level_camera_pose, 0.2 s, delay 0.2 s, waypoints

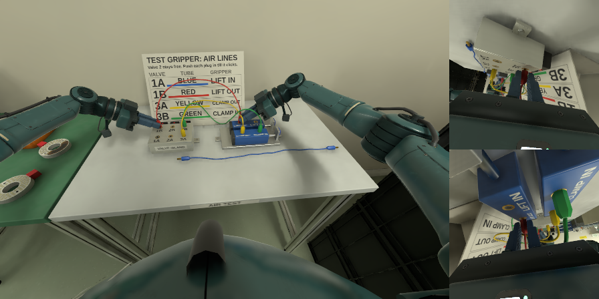R 69 364 533, -78 62 4, -3 2 -100, 13. L -253 365 499, 73 61 31, -38 -2 93, 13. Base. Head -4 45. Camera 437, 0 71 71, 100 0 0
R517591383422562504497502400013 L437591375573561531462498593013 B500500500 E500500

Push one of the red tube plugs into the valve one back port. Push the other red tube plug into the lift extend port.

R518595383424565503497500400000 L436596374571564529463500593000 E501500
